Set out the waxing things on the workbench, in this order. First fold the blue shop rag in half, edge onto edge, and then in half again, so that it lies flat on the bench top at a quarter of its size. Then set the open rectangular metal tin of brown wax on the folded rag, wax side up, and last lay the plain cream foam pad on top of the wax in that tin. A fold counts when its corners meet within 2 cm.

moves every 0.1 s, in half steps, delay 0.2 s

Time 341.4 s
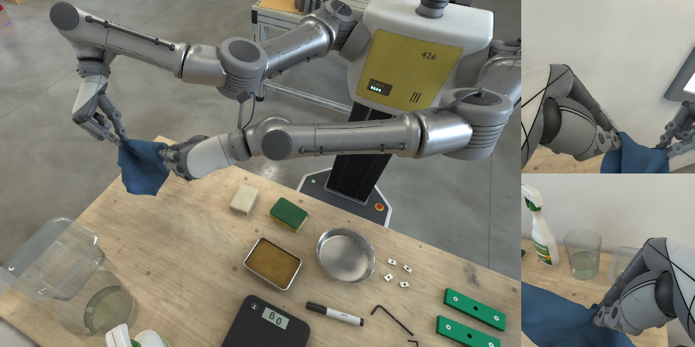C554 R421627367545585473448500414000t517543636i518556636m507549567r489546560e493594391 L453616351422545544556517581000t518454635i518443636m507452568r489453560e593588344

R542500482491494484500t505539481e506478498 L507428506503500507500t504465482
R539500483492496486500t505539481e508476499 L508436508502500506500t504465482
R531498487493496488500t505539481e505476502 L505450507502502504500t504465482
R525498492496498491500t505539481e501486502 L505464507502502504500t504465482
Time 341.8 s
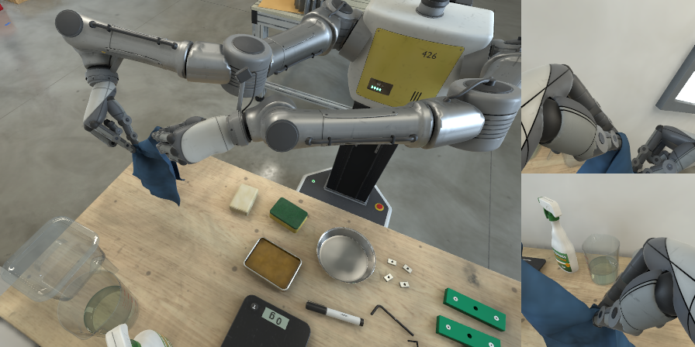C554 R429627363554579469451500413000t517543636i518556636m507549567r489546560e495591390 L453603351421542545556518581000t518454635i518443636m507452568r489453560e593584345

R515498496498498494500t504532485i506471485m500499502r500500501e497494503 L506478504t504465482
Rt501513493i502490495m500499506r500499505 Lt504465482
Rt499495498i499508499m500498511r500497508 Lt504465482
Rt498490499i498513500r500499506 Lt504465482
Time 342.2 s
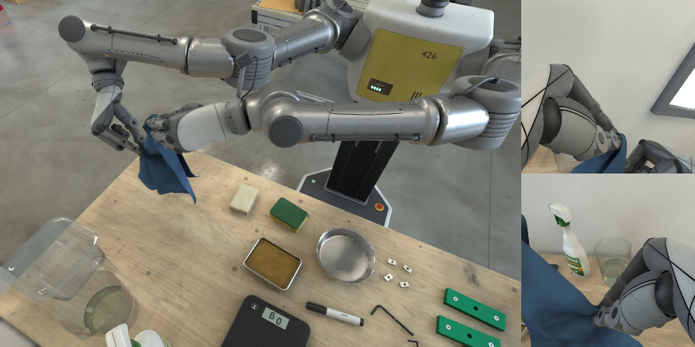C554 R433627361559574468452500412000t517542635i518557636m507548570r489546562e496587390 L453597351421540546556518581000t518454635i518443636m507452568r489453560e594583345

Rt498488500i498513500m500500506r500499506 Lt504465482
Rt499493500i499507500 Lt504465482
Rt500498500i500501500r500499503 Lt504465482
Rt500499500i500501500 Lt504465482
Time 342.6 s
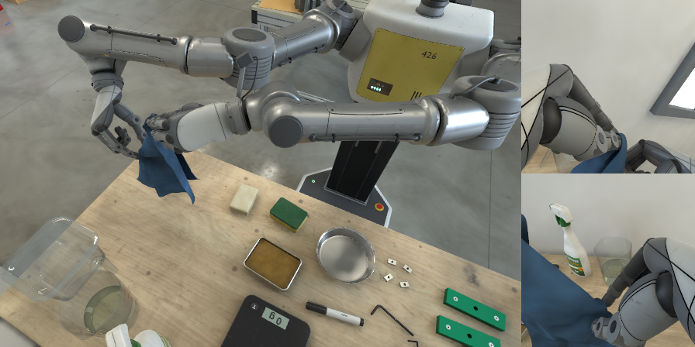C554 R433627362559574468452500412010t516532634i516569635m507547580r489544570e496587390 L453597351421540546556518581000t518454635i518443636m507452568r489453560e594583344

R492500508t499496500i500504500 Lt504465482
R478506514e471494528 Lt504465482
R466516521499500498500 Lt504465482
R462528523497500497500 Lt504465482
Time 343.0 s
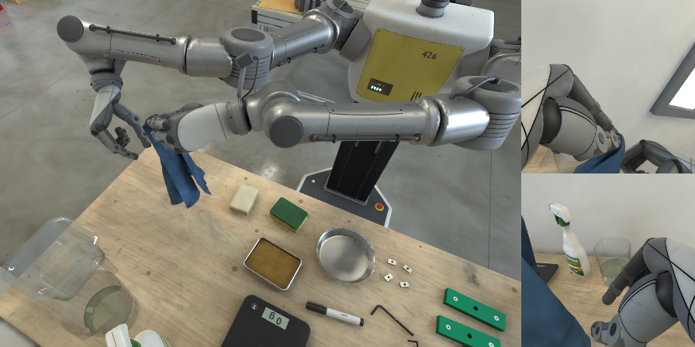C554 R430628363559574468452500412015t515529634i516572635m507547580r489543571e494586392 L453597351421540546556518581000t518454635i518443636m507452568r489453560e594583344

R467546520493498490500 Lt504465482
R478560514490498482500 Lt504465482
R487562510489498479500 Lt504465482
R492556506490498482500 Lt504465482
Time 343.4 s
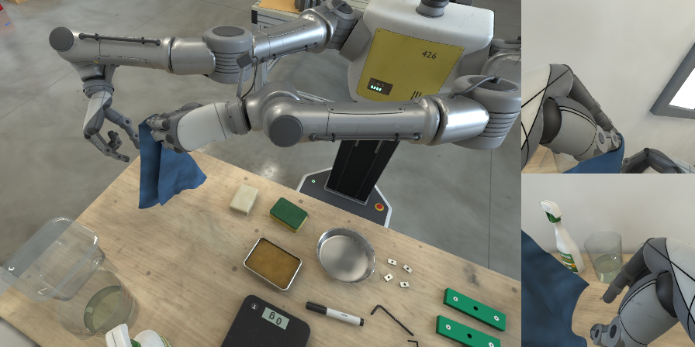C554 R423637366565568466454500411016t515528634i516573635m507547580r489543571e483593401 L453597351421540546556518581000t518454635i518443636m507452568r489453560e594583345

R496540506493498488500 Lt504465482
R500528504494500492500 Lt504465482
R503514503496500495500 Lt504465482
Lt504465482
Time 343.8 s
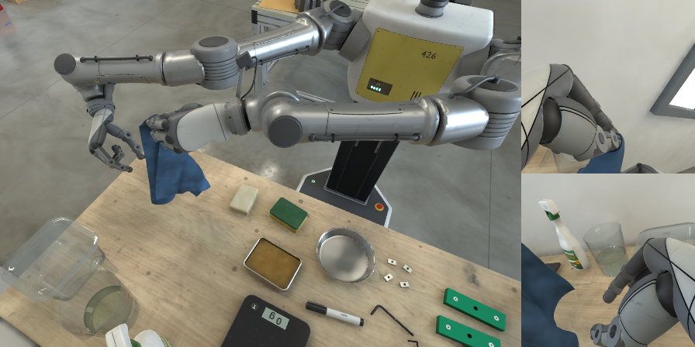C554 R421646367572559464456500410016t515528634i516573635m507547580r489543571e478600407 L453597351421540546556518581000t518454635i518443636m507452568r489453560e594583344

Lt504465482
Lt504465482
Lt504465482
Lt504465482
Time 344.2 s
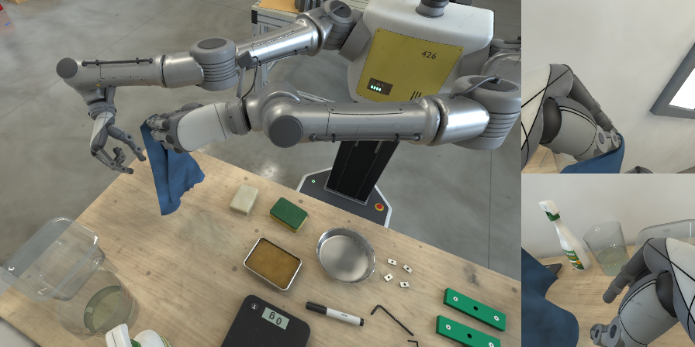C554 R421648367573558464456500410016t515528634i516573635m507547580r489543571e477602408 L453597351421540546556518581000t518454635i518443636m507452568r489453560e594583344

Lt504465482
L509498507t504465482
Lt504465482
Lt504465482
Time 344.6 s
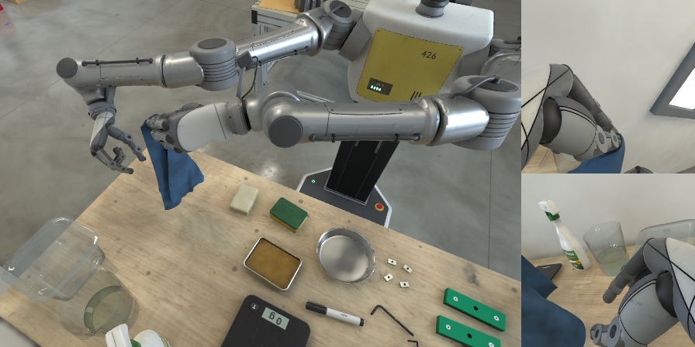C554 R421648367573558464456500410016t515528634i516573635m507547580r489543571e477602408 L453597351421540546556518581000t518454635i518443636m507452568r489453560e594582344

Lt504465482
Lt504465482
Lt504465482i507536481
Lt504465482
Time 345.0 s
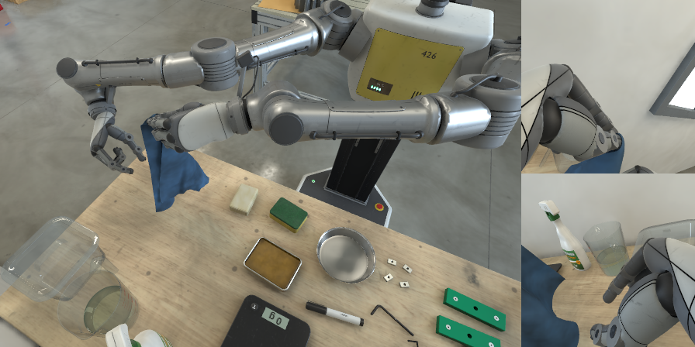C554 R421648367573558464456500410016t515528634i516573635m507547580r489543571e477602408 L453597352421540546556518581000t518454635i518443636m507452568r489453560e594582344

Lt504465482
Lt504465482
Lt504465482
Lt504465482
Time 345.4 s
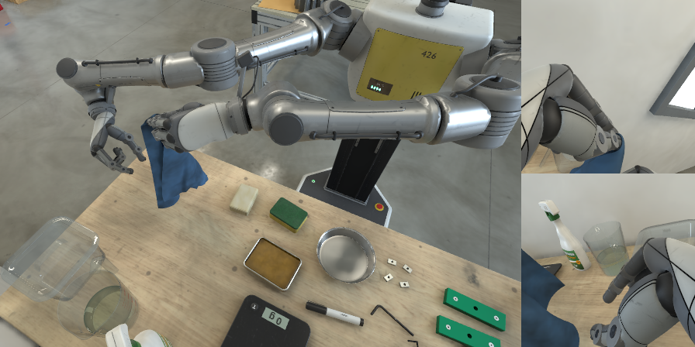C554 R421648367573558464456500410016t515528634i516573635m507547580r489543571e477602408 L453597352421540546556518581000t518454635i518443636m507452568r489453560e594582344

Lt504465482
Lt504465482
Lt504465482
Lt504465482
